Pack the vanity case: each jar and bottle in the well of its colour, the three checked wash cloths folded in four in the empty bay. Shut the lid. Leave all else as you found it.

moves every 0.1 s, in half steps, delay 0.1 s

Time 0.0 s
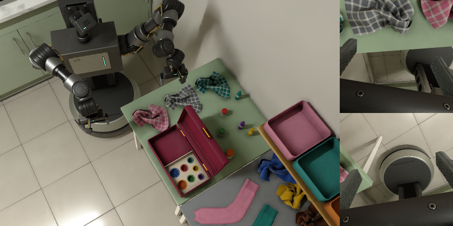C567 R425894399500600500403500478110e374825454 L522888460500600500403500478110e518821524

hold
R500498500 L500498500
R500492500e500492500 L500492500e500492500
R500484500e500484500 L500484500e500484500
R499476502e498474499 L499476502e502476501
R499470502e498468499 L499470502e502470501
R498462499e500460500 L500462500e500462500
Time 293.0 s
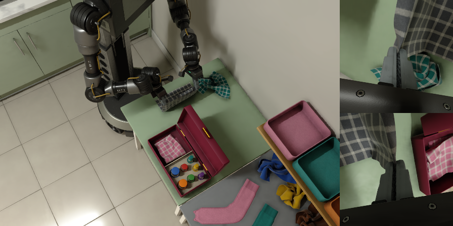C567 R512909435532589467546455424003e427865434 L556909462523589462454545577003e530868560

R518532471503502507500 L517532473
R514528476504502505500 L514526476503500502500
R511522481502502504500 L510520482
R506514487 L508514489503500499500
R505508493502500501500 L505510493
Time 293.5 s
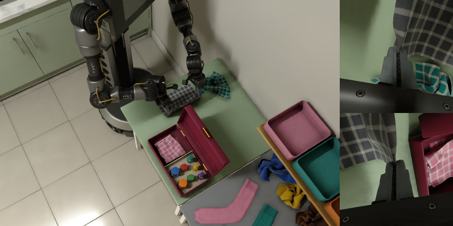C567 R515916429527591468547459422003e434859424 L560916456521591464453541578003e533866551

R502504497 L502504497
L501500498
hold
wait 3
R498500503 L499500504
R497502508 L497502508
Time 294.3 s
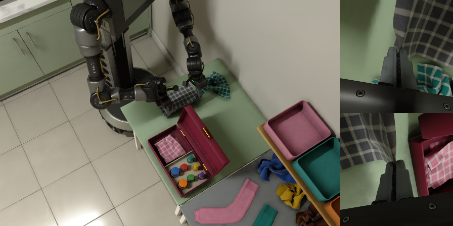C567 R516917428527591469547459422003e435858422 L560917455521591465453541578003e534865550

R495502514 L496504512499500502500
R494504520499500497500 L495504518
R491506528501498496500 L493506524499502502500
R488508531502498494500 L489508529497502501500
R489510534502496494500 L489510529
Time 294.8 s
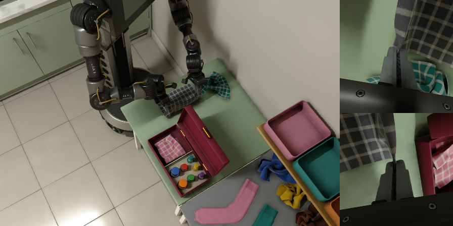C567 R514918432529590469547458422003e433857420 L559918459520591464453541578003e532866554

R489512534502496494500 L488514531497500501500
R489514534502496494500 L491516530
R487518532502498494500 L489518529497502501500
R486520531502498494500 L489518526497502501500
R485522529502498494500 L487522525
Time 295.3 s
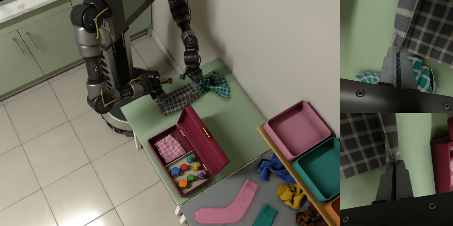C567 R511922442535589470546456423003e435851412 L556922467520590461454543577003e531868563

R486524527502498494500 L488524524497500501500
R487526525501498496500 L490526522
R487528522501498496500 L490528522498500499500
R486530520 L492530519498500499500
R487530518499498497500 L491530516497500498500
